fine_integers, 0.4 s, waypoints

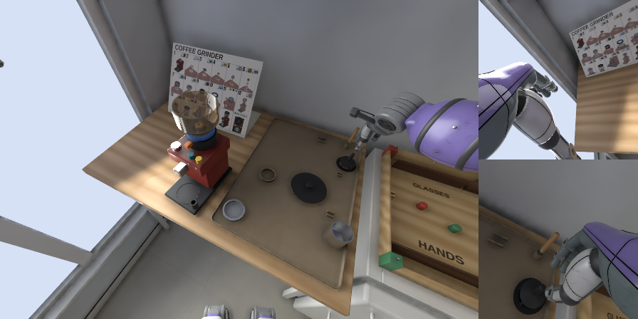R 526 -396 121, 0 1 -100, 82 -57 0, 28, tips 15 25 125, 24 68 125, 7 68 125, -10 40 66. L 353 449 425, 11 0 -99, -99 0 -11, 96, tips 15 12 123, 21 -106 124, 4 -106 125, -13 -107 122. Base. Head 1 51. Camera 76 1 580, 63 1 -78, 2 -100 0
52611,-39644,12075,-27783,-14526,-45,2804,1484,2519,12450,2381,6801,12540,675,6845,12513,-995,4031,6580,35309,44868,42492,-21620,21685,-1159,9600,1503,1199,12308,2110,-10566,12424,397,-10619,12530,-1254,-10690,12154,0,0,0,229,8920

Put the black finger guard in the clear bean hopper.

52456,-39742,7376,-27858,-14478,-39,2773,1463,2516,12405,2402,6786,12565,679,6860,12518,-994,4030,6589,35276,44891,42527,-21621,21682,-1163,9600,1502,1198,12309,2111,-10565,12424,397,-10619,12530,-1255,-10691,12154,9,7,0,226,8915
